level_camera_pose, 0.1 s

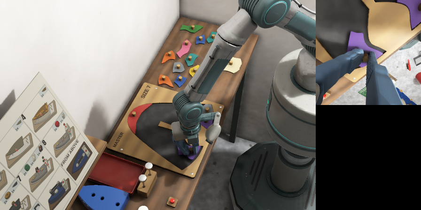R 62 1303 844, 8 100 0, 99 -8 12, 13. Camera 1336, -4 78 63, 100 5 0
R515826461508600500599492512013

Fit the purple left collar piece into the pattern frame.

R515826461508600500599492512009
